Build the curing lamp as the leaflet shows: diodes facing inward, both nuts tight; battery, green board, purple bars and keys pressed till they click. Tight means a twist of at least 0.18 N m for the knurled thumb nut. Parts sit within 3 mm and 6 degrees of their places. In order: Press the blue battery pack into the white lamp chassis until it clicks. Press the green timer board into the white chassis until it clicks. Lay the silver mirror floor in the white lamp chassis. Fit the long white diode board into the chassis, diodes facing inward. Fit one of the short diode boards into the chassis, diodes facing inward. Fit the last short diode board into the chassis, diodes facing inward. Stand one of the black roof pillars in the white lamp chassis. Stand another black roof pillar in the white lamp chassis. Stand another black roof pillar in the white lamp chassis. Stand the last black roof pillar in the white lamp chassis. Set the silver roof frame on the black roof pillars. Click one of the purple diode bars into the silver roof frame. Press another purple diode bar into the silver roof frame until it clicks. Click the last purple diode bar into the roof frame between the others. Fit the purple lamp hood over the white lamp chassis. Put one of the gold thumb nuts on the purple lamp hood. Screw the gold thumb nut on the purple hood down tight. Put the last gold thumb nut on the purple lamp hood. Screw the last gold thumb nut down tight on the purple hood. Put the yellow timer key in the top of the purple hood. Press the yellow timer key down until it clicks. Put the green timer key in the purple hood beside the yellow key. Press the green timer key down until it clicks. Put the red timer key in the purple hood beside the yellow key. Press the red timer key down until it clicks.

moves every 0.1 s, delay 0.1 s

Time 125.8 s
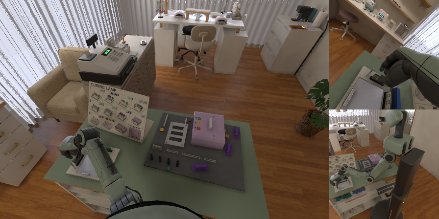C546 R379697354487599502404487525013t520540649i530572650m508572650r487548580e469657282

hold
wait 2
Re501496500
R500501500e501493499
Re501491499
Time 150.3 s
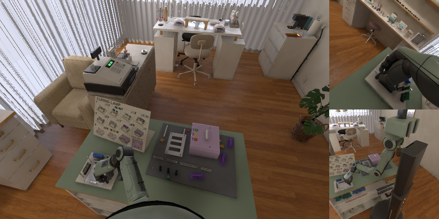C546 R416732337492600496401491494003t520545648i531570650m508563649r486551567e486666269

hold
hold
R500500500
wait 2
Rt502507498i498493498m500499500
Rt500501500i500499500m500499500
Rt500499500i500501500m500501500
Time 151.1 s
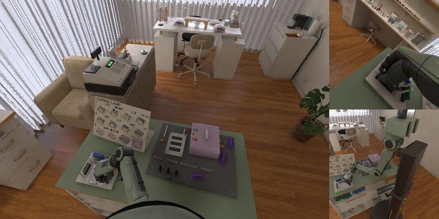C546 R416732337492600496401491494003t520544648i531571650m508563650r486551567e486666269

hold
Rt500500499i500501500m500502500
Rt500499500m500502500
Rt500495500i500505500m500506500r500500501
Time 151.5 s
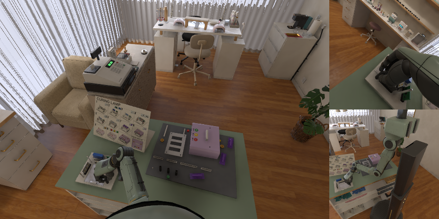C546 R416732337492600496401491494007t520543648i532573650m508564649r486551567e486666269

Rt500490500i499509499m500515500r500498506
Rt500488500i499512499m500519500r500499506
Rt500488500i499511499m500516500r500499506
Ri500507500r500499506
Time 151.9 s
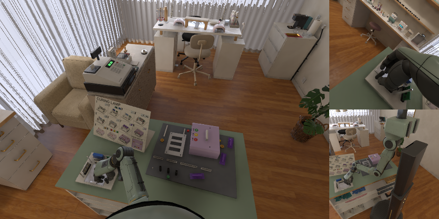C546 R416732337492600496401491494034t520531648i531584649m508583649r486550573e486666269

Ri500502500r500499506
Ri500499501r500499504
hold
Rr500500501
R500499500r500500501
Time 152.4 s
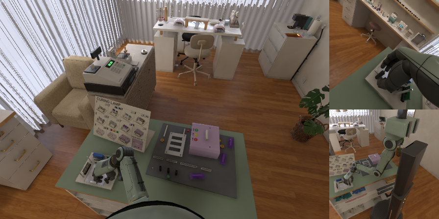C546 R416732337492600496401491494040t520527648i531586650m508586649r487549579e486666269

hold
R500499500
R500496500
R500492500
